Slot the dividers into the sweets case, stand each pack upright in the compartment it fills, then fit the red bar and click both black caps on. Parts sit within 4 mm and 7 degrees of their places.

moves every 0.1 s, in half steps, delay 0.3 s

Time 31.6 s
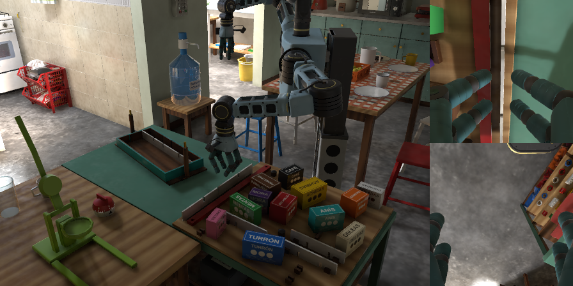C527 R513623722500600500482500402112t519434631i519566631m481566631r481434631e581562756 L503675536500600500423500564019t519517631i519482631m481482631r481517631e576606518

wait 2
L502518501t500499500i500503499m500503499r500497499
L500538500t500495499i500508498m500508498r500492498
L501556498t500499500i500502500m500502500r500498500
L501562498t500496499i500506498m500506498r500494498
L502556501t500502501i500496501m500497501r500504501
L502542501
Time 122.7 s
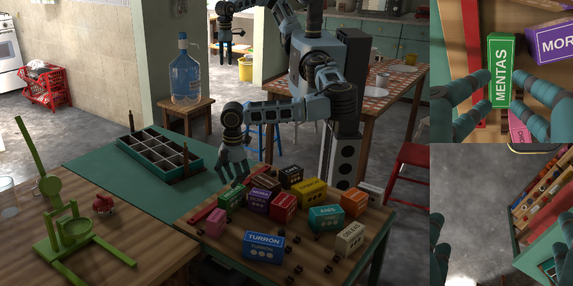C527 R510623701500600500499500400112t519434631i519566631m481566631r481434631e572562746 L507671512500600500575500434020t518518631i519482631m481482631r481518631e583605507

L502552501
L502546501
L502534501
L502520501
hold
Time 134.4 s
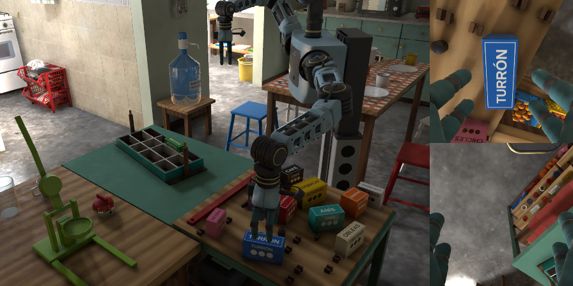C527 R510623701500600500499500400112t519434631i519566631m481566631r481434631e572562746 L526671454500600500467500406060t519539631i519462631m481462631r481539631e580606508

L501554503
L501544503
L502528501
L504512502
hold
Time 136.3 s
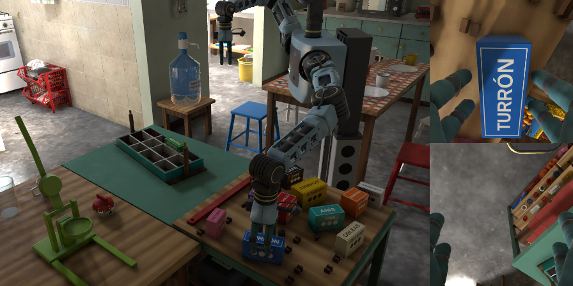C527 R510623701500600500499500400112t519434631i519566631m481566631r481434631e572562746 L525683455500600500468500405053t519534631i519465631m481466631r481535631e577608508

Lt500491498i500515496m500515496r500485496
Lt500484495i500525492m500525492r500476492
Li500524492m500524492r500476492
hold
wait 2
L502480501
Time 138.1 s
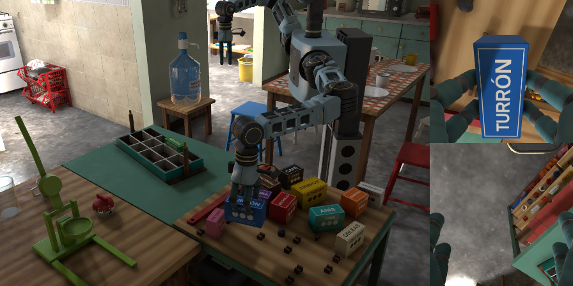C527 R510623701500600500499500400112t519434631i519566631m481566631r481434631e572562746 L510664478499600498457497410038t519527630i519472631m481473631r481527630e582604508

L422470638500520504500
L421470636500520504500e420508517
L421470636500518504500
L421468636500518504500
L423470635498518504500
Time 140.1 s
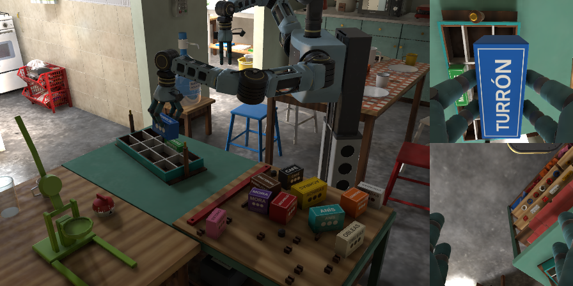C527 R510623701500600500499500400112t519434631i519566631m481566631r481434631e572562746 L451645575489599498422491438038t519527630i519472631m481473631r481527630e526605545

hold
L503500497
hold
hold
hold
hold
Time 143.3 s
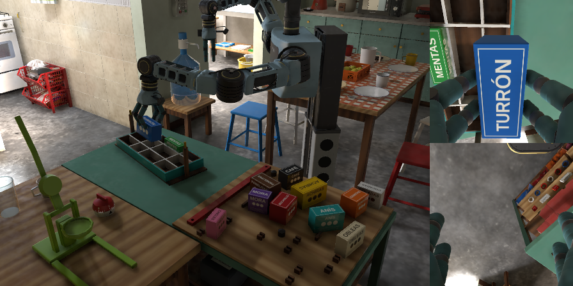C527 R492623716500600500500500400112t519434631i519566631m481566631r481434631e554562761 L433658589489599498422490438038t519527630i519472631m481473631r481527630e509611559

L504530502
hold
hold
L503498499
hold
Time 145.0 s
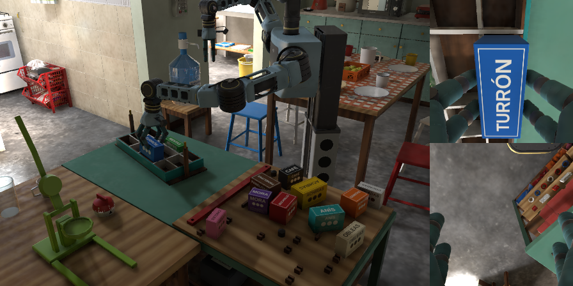C527 R492623716500600500500500400112t519434631i519566631m481566631r481434631e554562761 L434675589490599498422491438038t519527630i519472631m481473631r481527630e510618560

L497526501
L503522499
L503518497
L503510499
hold
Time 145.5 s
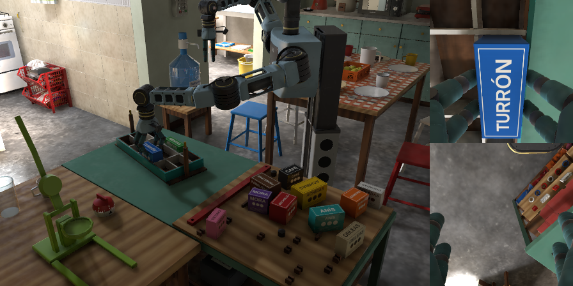C527 R491623716500600500500500400112t519434631i519566631m481566631r481434631e554562761 L432682589500600499421500439038t519527630i519472631m481473631r481527630e506619570

hold
Lt500490498i500517495m500518494r500483495
Lt500497500i500506499m500506499r500494499
Lt500501500i500499500m500499500r500501500
L503496499t500503500i500497500m500497500r500503500
L503480497500502500500t500504500i500496500m500496500r500504500
L508462491
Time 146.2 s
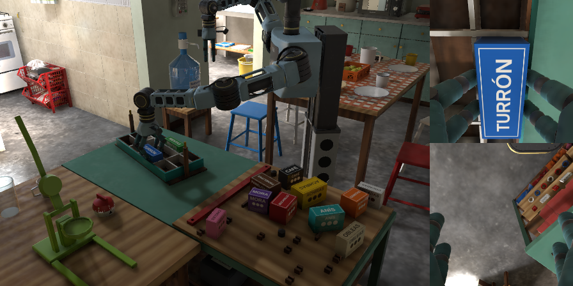C527 R492623716500600500500500400112t519434631i519566631m481566631r481434631e554562761 L432684589500600499421499439041t519529631i519471631m481472631r481529630e506620570

L518448475500508500500
L529446454500514500500i500498500m500498500
L545450423500524500500t500501500r500501500
L558456399501530498500m500498500r500502500
L568460381501536498500t500501500
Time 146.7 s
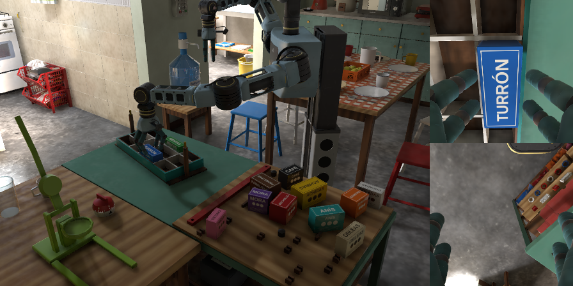C527 R491623716500600500500500400112t519434631i519566631m481566631r481434631e554562761 L434676585499600499419499442048t519532631i519468631m481468631r481532630e508617563

L573462375501538498500r500501501
L574468371501540498500t500501501
L577476370501540498500
L576488367501540498500
L576498367501540498500
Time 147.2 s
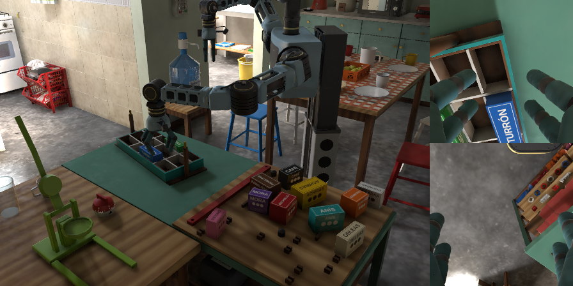C527 R492623716500600500500500400112t519434631i519566631m481566631r481434631e554562761 L450667558499600499405499468051t519534631i519467631m481466631r481534631e523614542

L576504367499540497500
L577506370499540497500
L577506370498540499500
L577506370500540500500
L575506369500542500500
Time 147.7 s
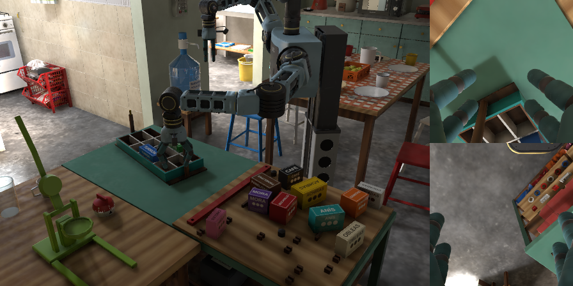C527 R492623715500600500500500400112t519434631i519566631m481566631r481434631e554562761 L465667532500600500400500495051t519534631i519467631m481466631r481534631e542611529

L574506371498540499500
L573508373498540499500
L571506378498538499500
L565506391498534499500
L556504407498530499500
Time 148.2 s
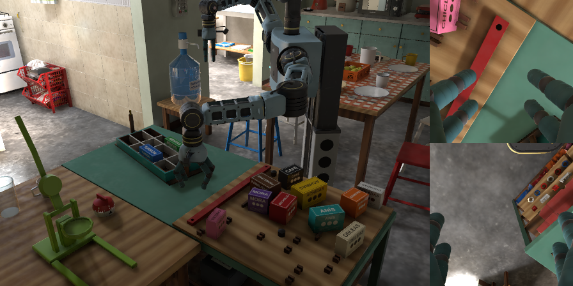C527 R492623715500600500500500400112t519434631i519566631m481566631r481434631e554562761 L481669503500600500404500526051t519534631i519467631m481466631r481534631e555608524

L542502429498524499500
L531500450498516499500
L518500473497510501500
hold
hold
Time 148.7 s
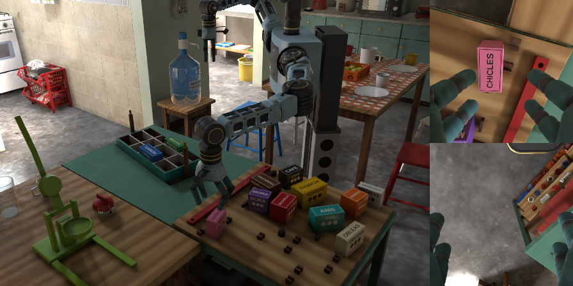C527 R492623715500600500500500400112t519434631i519566631m481566631r481434631e554562761 L492670483500600501411500546051t519534631i519467631m481466631r481534631e557608524

hold
hold
hold
L501496503
L500496504
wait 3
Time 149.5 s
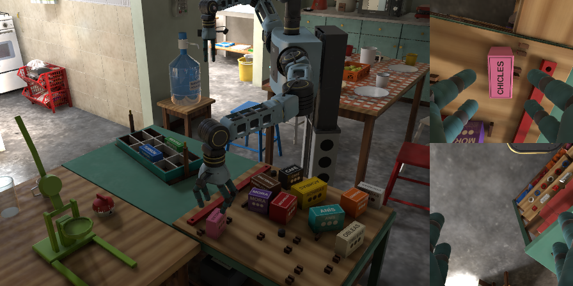C527 R492623715500600500500500400112t519434631i519566631m481566631r481434631e554562761 L493670482500600500412500548051t519534631i519467631m481466631r481534631e557607524

L504514502t500499499i500501500m500501500r500498499
L505532502500498500500t500499500i500500501m500501501r500499500
L505550502
L505556504
L503548503500500500500
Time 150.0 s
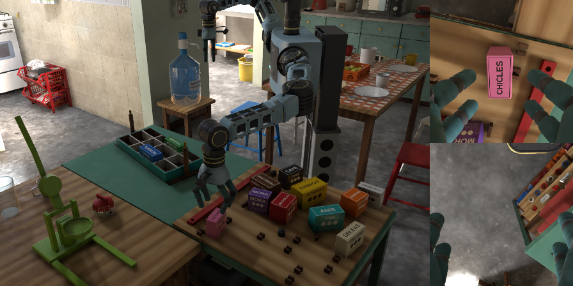C527 R492623715500600500500500400112t519434631i519566631m481566631r481434631e554562761 L493673482500600500412500548050t519533631i519467631m481467631r481533631e557608524

L503536503
L504520502
hold
hold
hold
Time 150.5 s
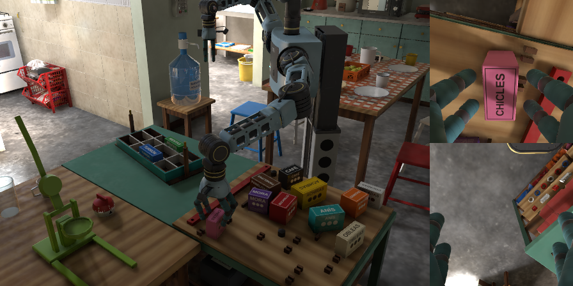C527 R492623715500600500500500400112t519434631i519566631m481566631r481434631e554562761 L494683482500600500412500547050t519533631i519467632m481467631r481533631e555610524

Lt500494500i500506500m500506500r500494500
Lt500488500i500512500m500512500r500488500
Lt500487500i500513500m500513500r500488500
Lt500497499i500504499m500504499r500496499
Lt500492497i500512496m500512496r500488496
Lt500486495i500522492m500522492r500479492
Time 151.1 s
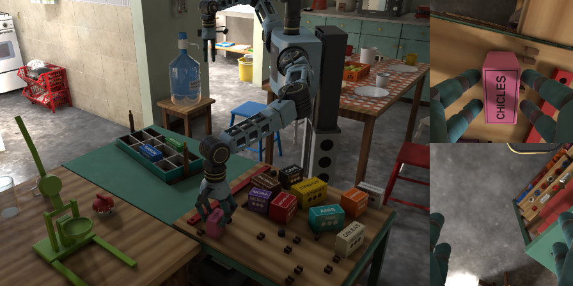C527 R492623715500600500500500400112t519434631i519566631m481566631r481434631e554562761 L494683482500600500412500548032t519523632i519475632m481476632r481524631e555610524

Lt500482493i500527489m500527489r500474489
Lt500483494r500475490
L501494503i500525490
L501480503
L500460504
L496442520500496500500
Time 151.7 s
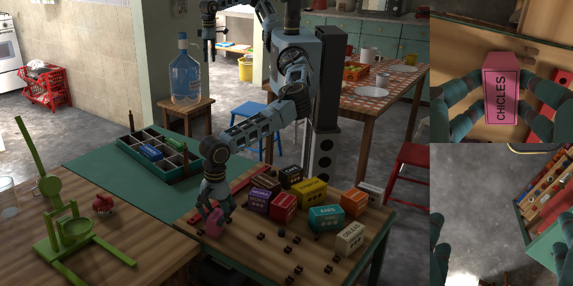C527 R492623715500600500500500400112t519434631i519566631m481566631r481434631e554562761 L494683482500600500412500548027t519521630i519478631m481478631r481522630e556610524

L487430545501490498500
L473430576501482498500
L464434602502476496500
L457440623502472496500
L453444632502470495500
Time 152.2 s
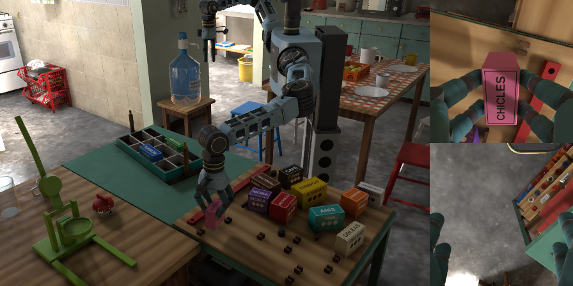C527 R492623715500600500500500400112t519434631i519566631m481566631r481434631e554562761 L491672488501600500410501543027t519521630i519478631m481478631r481522630e559607523

L450446638502468495500
L451448640504468495500e455502509
L451448640503468497500e447500512
L452448638503468497500
L452448638502468495500
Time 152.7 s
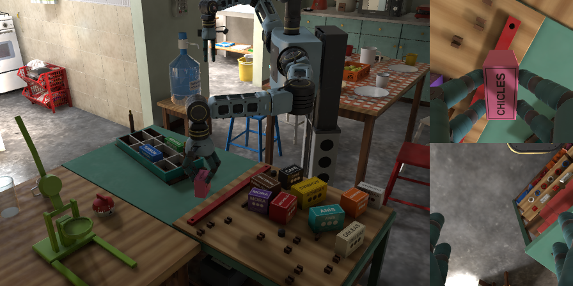C527 R492623715500600500500500400112t519434631i519566631m481566631r481434631e553562761 L482660513503600500403503524027t519521630i519478631m481478631r481522630e555607524

L450448638504468495500
L450452640504468495500
L450458640503468497500
L451474642503468497500
L451490642503468497500
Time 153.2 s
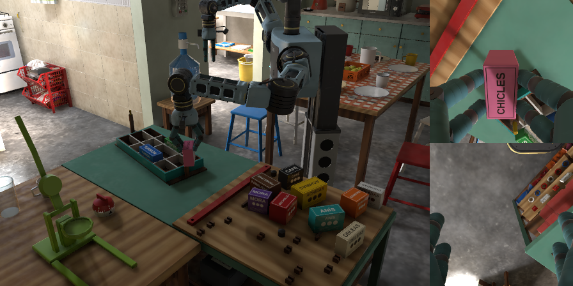C527 R492623715500600500500500400112t519434631i519566631m481566631r481434631e554562761 L469648546506600504400506497027t519521630i519478631m481478631r481522630e540607529

L451510642503468497500e418504567
L451526640505468498500
L452540638505468498500
L451546636505468498500
L452550634504468500500
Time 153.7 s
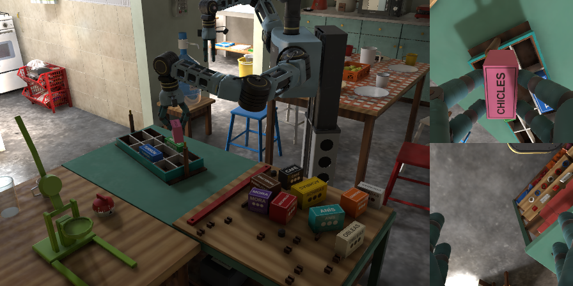C527 R492623716500600500500500400112t519434631i519566631m481566631r481434631e554562761 L458646574507600506404509475027t519521630i519478631m481478631r481522630e521608543

L452550634504468500500
L455548631504470500500
L457548623504472502500
L464550602504476502500
L472552577503480503500
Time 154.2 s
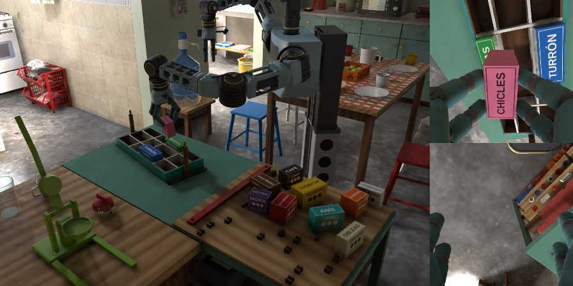C527 R491623716500600500500500400112t519434631i519566631m481566631r481434631e554562761 L447657604508599511413512453027t519521630i519478631m481478631r481522630e508612563

L484552547
L492548523501494503500
L499532506
L501516498
hold
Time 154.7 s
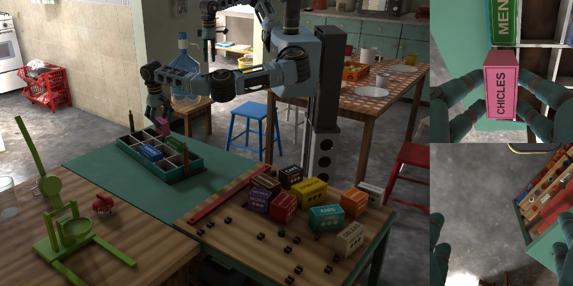C527 R492623716500600500500500400112t519434631i519566631m481566631r481434631e554562761 L440668624506599514421513440027t519521630i519478631m481478631r481522630e503616578

Lt500485495i500526489
hold
hold
hold
hold
L504498495
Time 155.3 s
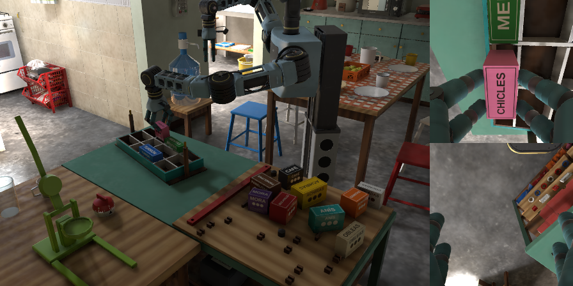C527 R492623716500600500500500400112t519434631i519566631m481566631r481434631e554562761 L439671624505599514421513440027t519521630i519478631m481478631r481522630e503617578

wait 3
L502498496
L501498494
L501502494
L502506495
L501508492
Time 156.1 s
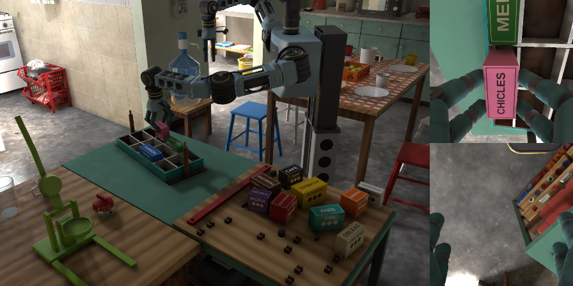C527 R492623716500600500500500400112t519434631i519566631m481566631r481434631e554562761 L439671624505599514421513440027t519521630i519478631m481478631r481522630e503617578

L501508487498500499500
L503510493493500501500
L505516502487500505500
L509526510479500508500
L509532515476500509500
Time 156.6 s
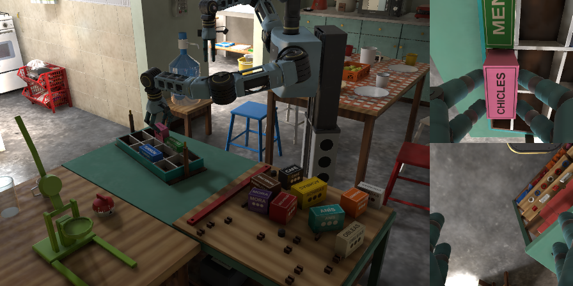C527 R492623716500600500500500400112t519434631i519566631m481566631r481434631e554562761 L439673622505599513421512440027t519521630i519478631m481478631r481522630e504617578

L506532511482500505500
L504528506490500502500
L504524502
L504518500
hold
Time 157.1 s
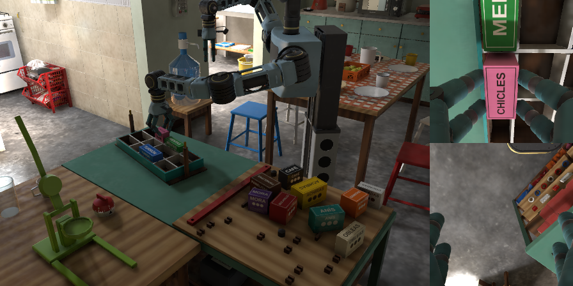C527 R491623716500600500500500400112t519434631i519566631m481566631r481434631e554562761 L440679624501600500421501439027t519521630i519478631m481478631r481522630e503619582

L503504497
hold
hold
Lt500489497i500520493m500520493r500482494
L503498499t500496499i500507498m500507498r500494498
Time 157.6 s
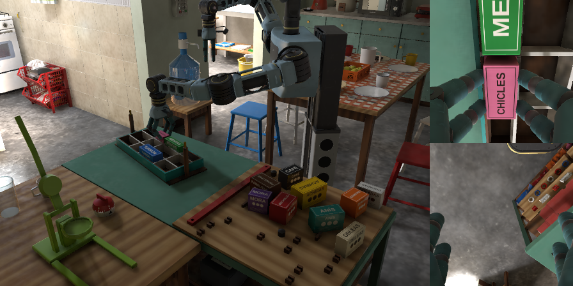C527 R492623716500600500500500400112t519434631i519566631m481566631r481434631e554562761 L440682625501600500421501439028t519521630i519478631m481478631r481522630e503620583

Lt500501500i500499500m500499500r500501500
L503494499t500503500i500497500m500497500r500503500
L506480496t500505500i500495500m500495500r500504500
L510462491t500510500i500490500m500490500r500510500
L521452477500506500500i500492500
L536452459500510500500t500505500m500494500r500506500
L558462434500518500500i500498500
L578472412500522500500
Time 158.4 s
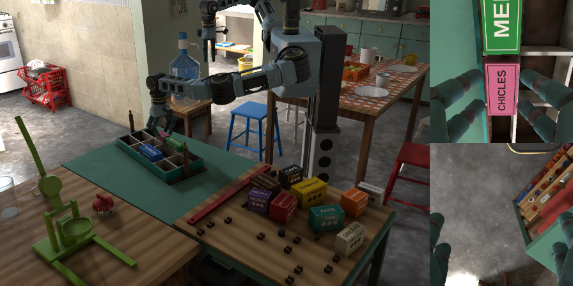C527 R491623716500600500500500400112t519434631i519566631m481566631r481434631e554562761 L441677623501600499420500440046t519531631i519469631m481469631r481531631e503618579

L592478394501526498500
L600478387501528498500
L602478383499530497500
L604480384499530497500
L603480386500532496500
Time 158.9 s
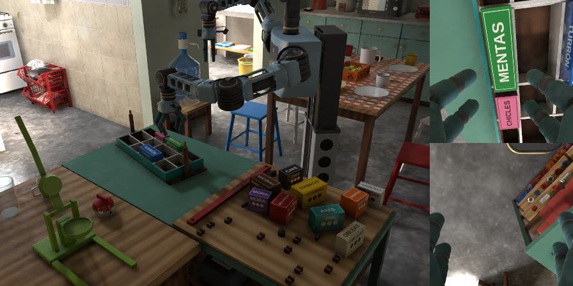C527 R492623716500600500500500400112t519434631i519566631m481566631r481434631e554562761 L455671608499600500412499452049t519533631i519467631m481467631r481533631e514617553

L603480386500530496500
L603484386500530496500
L604490384499530497500
L604496384499532497500
L604500384499532497500
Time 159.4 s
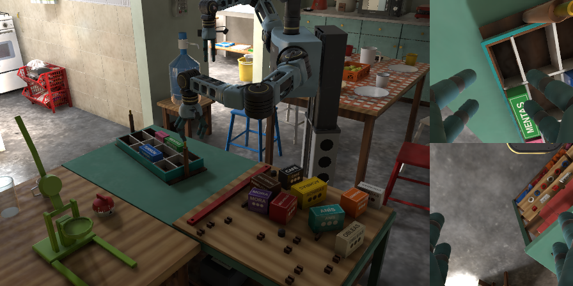C527 R492623716500600500500500400112t519434631i519566631m481566631r481434631e554562761 L479666580499600500403499475049t519533631i519467631m481467631r481533631e538612530

L604502384499530497500
L604504384499530497500e647454493
L603504386499530497500e645458507
L603504386501530498500
L603504386501530498500
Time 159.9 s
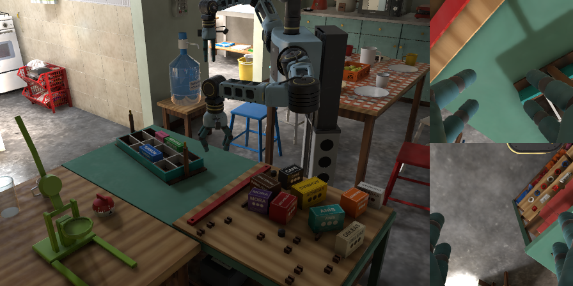C527 R492623716500600500500500400112t519434631i519566631m481566631r481434631e553562761 L502666555499600500400499499049t519533631i519467631m481467631r481533631e571602522

L603504386498530499500
L603504386498530499500
L602504388498530499500e583480545
L602504388498530499500e573490543
L602504388498530499500e559494539
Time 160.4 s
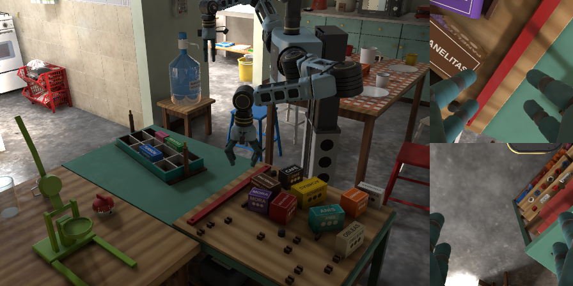C527 R492623716500600500500500400112t519434631i519566631m481566631r481434631e553562761 L522667532500600500402499520049t519533631i519467631m481467631r481533631e599593530

L603504386498530499500e548496534
L603504386498530499500e534502526
L601504385498530499500e525508518
L601504385498532499500e514512508
L602504388498532499500e504516500
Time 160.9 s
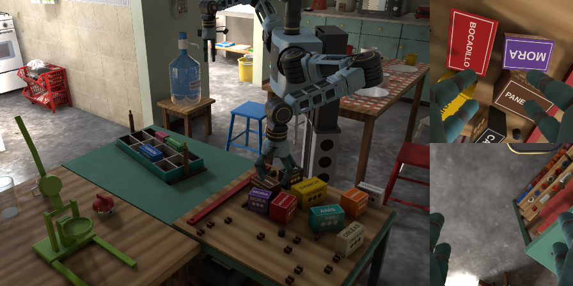C527 R492623716500600500500500400112t519434631i519566631m481566631r481434631e553562761 L545668507499600500409499541049t519533631i519467631m481467631r481533631e612592539

L602504388498530499500e498518495
L599502389496530498500e486522483
L595504393496528498500e477524477
L584502404496526498500e472526475
L571502418498522499500
